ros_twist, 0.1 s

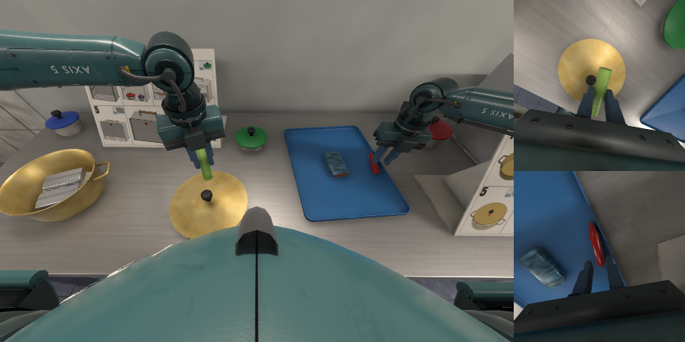R 477 -379 52, 0 0 -100, -15 -99 0, 24. L 385 122 153, 0 0 -100, 35 -94 0, 20. Base. Head 0 52. Camera 104 0 473, 62 0 -79, 0 -100 0

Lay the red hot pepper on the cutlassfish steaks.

right_twist: {linear: {x: 0.000, y: 0.000, z: -0.006}, angular: {x: 0.00, y: -0.04, z: -0.04}}
right_gripper: {position: 0.024}
left_twist: {linear: {x: 0.000, y: 0.000, z: 0.000}, angular: {x: 0.00, y: 0.00, z: 0.00}}
left_gripper: {position: 0.017}
cmd_vel: {linear: {x: 0.000, y: 0.000}, angular: {z: 0.00}}
head: {pan: 0.00, tilt: 0.00}
